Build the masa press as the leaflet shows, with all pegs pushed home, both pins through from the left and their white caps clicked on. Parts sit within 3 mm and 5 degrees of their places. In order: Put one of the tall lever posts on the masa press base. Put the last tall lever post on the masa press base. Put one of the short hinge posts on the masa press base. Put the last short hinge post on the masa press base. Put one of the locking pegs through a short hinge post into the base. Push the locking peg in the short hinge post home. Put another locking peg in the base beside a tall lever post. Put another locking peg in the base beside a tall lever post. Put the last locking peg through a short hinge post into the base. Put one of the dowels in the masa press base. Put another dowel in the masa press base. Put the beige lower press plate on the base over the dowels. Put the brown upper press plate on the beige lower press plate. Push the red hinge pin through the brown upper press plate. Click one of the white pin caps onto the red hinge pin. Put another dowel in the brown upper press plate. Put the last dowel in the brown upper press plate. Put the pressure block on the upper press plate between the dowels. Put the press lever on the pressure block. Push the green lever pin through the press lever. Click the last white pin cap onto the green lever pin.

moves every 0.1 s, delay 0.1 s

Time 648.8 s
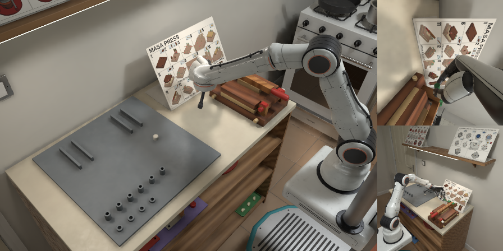C545 R531732560561555557427511568005t523547676i523584678m509564589r486561580l469559572e601640467

hold
R501499501
R501499500
hold
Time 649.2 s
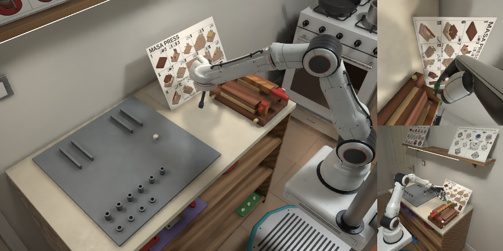C545 R531732560561555557427511568005t523547676i523584678m509564589r486561580l469559572e601640467

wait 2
R503498502
R505498503
R506499504
R507499505
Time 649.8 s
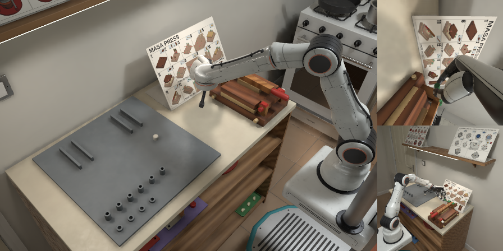C545 R532732561561555557427511568005t523547676i523584678m509564589r486561580l469559572e602639467

R507499506
R506499505
R505500504
R505499503
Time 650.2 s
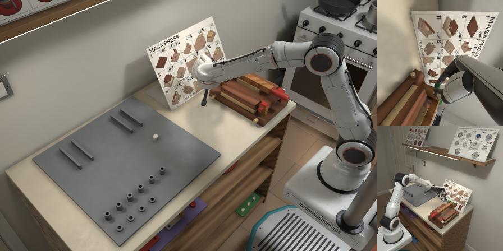C545 R534732563561555557427511568005t523547676i523584678m509564589r486561580l469559572e603639468

R505499503
R504499502
R504499502
R504499502
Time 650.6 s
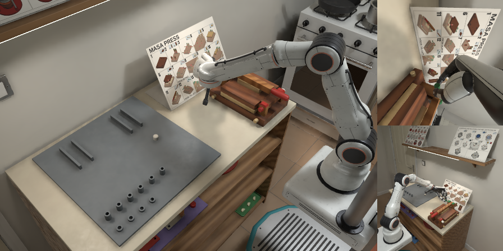C545 R535732565561555557427511568005t523547676i523584678m509564589r486561580l469559572e603638468

R503499502
hold
hold
hold
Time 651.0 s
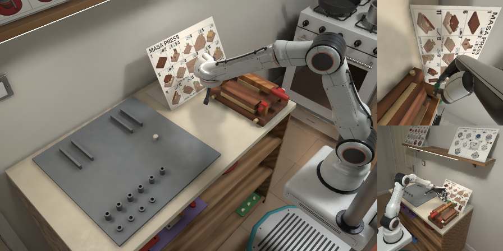C545 R536732565561555557427511568005t522547676i523584678m509564589r486561580l469559572e603638468

R503499501
R504500503
R506500505
R507499506
R507498506
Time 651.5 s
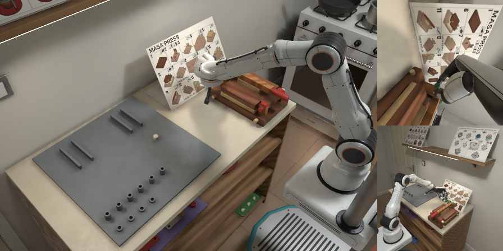C545 R537732567561555557427511568005t522547676i523584678m509564589r486561580l469559572e604638469

R506499505
R506499505
R506499505
R505499504
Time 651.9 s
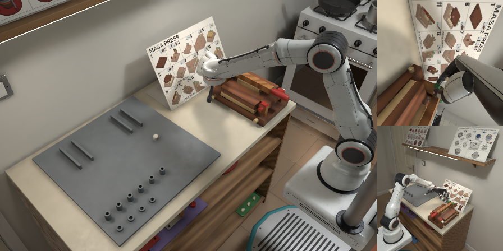C545 R540732569561555557427511568005t522547676i523584678m509564589r486561580l469559572e605638469

R503499502
hold
R501499500
Rt501523492
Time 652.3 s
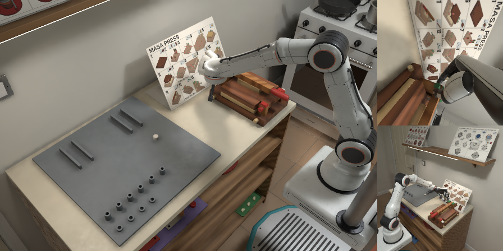C545 R540732570561555557427511568005t522547676i523584678m509564589r486561580l469559572e605638469

hold
Rt501517495i502484495
Rt501506499i501494499
Rt501499500i500501500
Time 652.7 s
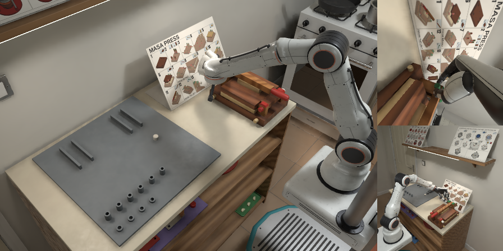C545 R540732570561555557427511568006t522547676i523585678m509564589r486561580l469559572e605638469

Rt501498500
Ri500501499
Rt500498500i500502500
Rt500497500i500504500
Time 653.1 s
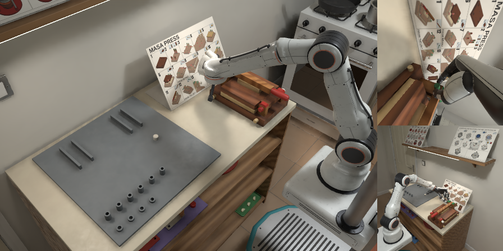C545 R540732570561555557427511568010t523544677i523587678m509564589r486561580l469559572e605638469

hold
Rt500499500i499502500m500497504r500500504l500498504
Rt499500500m500499505r500499506
Ri499501500m499498511r500495507l501498508
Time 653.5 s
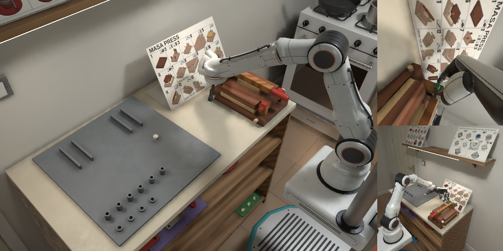C545 R540732570561555557427511568013t522542677i522590678m510562592r486560583l469557575e605638469

Rm499501507r500498508l501499506
Ri499500500m500500504r500501505
R499499498m500500503r500501505l500500502
R497499496m500500503l500500502
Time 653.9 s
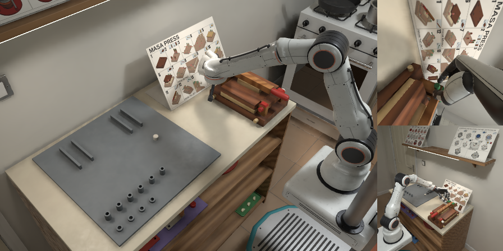C545 R540732570561555557427511568013t522542677i522591678m509562600r486559591l469556582e605638469

R496499494m500500503l500500502
R496499493m500500503r500499501
R496500492m500500503l501499501
R497500493m500500503l501499501
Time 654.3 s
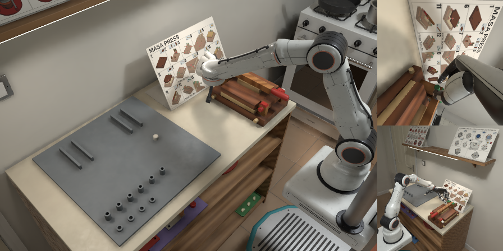C545 R538732567561555557427511568013t522542677i522591678m509562604r486557594l469556584e604638469

R499500496
hold
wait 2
Rt500505500i501494500
hold
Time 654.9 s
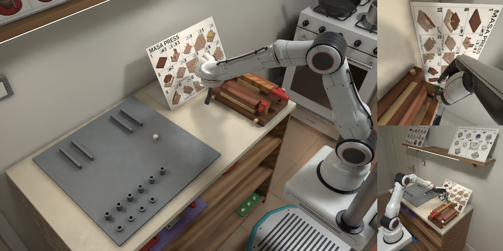C545 R537732566561555557427511568012t522542677i522590678m509562605r486557594l470555584e604638468

Rt500505500i501494500
Rt499505500i500494500
Rt499505500i500494500
Rt500505500i501494500
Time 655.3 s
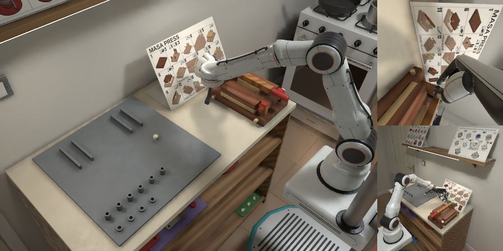C545 R537732566561555557427511568001t521549677i522582679m509562606r486557594l470555584e604638468

Rt500505500i501494500
Rt500505500i501494500
Rt500505500
Rt500505500
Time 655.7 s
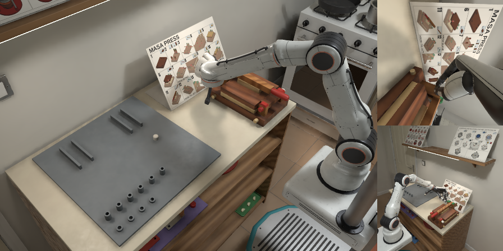C545 R537732566561555557427511568000t521555677i524575679m509562606r486557594l470555584e604638468

Rt501506498i501493498m500500499r500500499
Rt501511496i502488496m500500496r500501496l500501497
Rt501513495i502486495m500499495r500500496l501500496
R502499501t502521492i503479491m500500495r500500496l501501496
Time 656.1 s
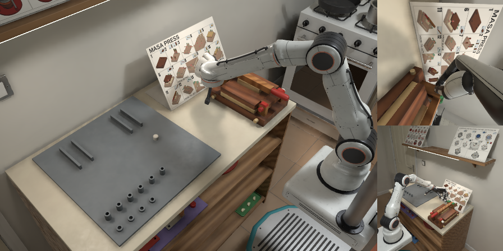C545 R537732566561555557427511568000t521557677i524573678m509562603r486558591l470556582e604638468

R504499503t503525490i505475489m500500495r500500496l501501496
R505499504i505475489m500500496r500500496
R505499503m500500496r500501496l500501497
R504498503m500500496r500501496l500501497
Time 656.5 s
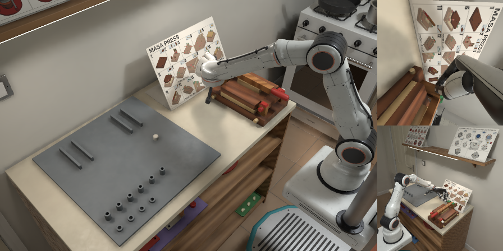C545 R538732567561555557427511568000t521558676i524573678m509562597r486557586l470557578e604638469

R504498503m500500496r500501496l500501497
R504499503m500500496r499501496l500501497
Rm500501497r499501497l500501497
Rm500501497r499502498l500501498
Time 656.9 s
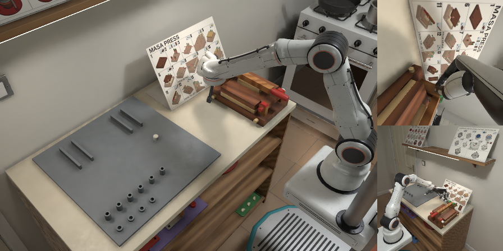C545 R539732568561555557427511568000t521558676i524573678m509562592r486559581l469558574e605638469

Rm500502498
Rr500502499
hold
R500499497t503521492i504479491m500500501r500501500l500500501
R495498491t502505497i501498498m500500503r500499502l502497503
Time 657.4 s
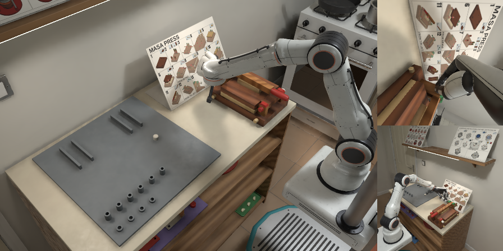C545 R539732568561555557427511568000t521558676i524573678m509564589r486561580l469559572e605638469

R487497481t501487500i498516501m500500510r500497509l501498506
R479497472500499501500t500481501i497519500m499498515r500497512l501498507
R473498466500498501500i497517501m500499507l500499505
R469499460500496502500i499508500m500500503r500500506
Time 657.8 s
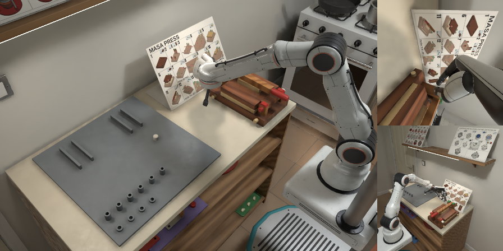C545 R532731559560555558426510567010t522544676i522588678m509562602r486557590l470556579e602638465

R467500458500495503500t500498500m500500502l500500502
R469500458499495503500r500500501l500500502
R470501459499496502500l500500503
R469501458500495502500
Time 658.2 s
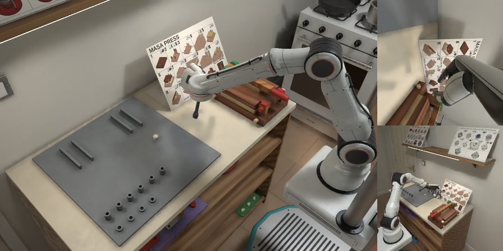C545 R517732541554557562421507561016t522540677i522593678m509562605r486557594l469556582e598639459

R469500458500495503500l501500502
R470498459500495503500
R470498459499495503500
R470499459499495503500
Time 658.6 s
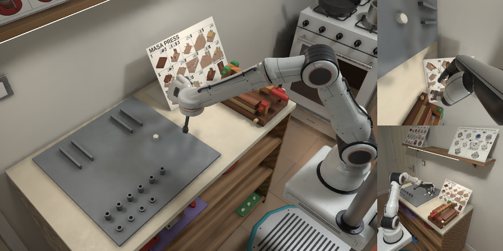C545 R503732523547559566417504555016t522540677i522593678m509562605r486557594l470556584e594642453

R470500461500495503500
R469503462500495503500
R467506463499495502500
R467510464499494501500
